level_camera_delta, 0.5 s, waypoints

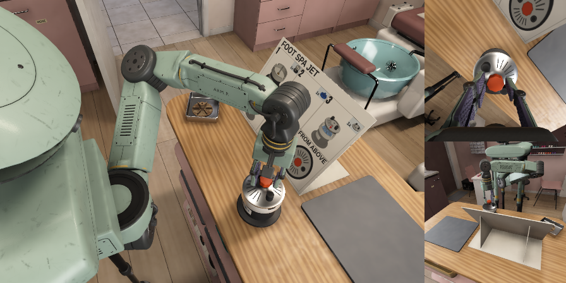R 137 598 388, 0 100 0, 94 0 -35, 41. Base. Camera 752, 0 76 65, 100 0 0

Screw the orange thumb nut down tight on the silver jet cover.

R501499500500422500482 B500500500
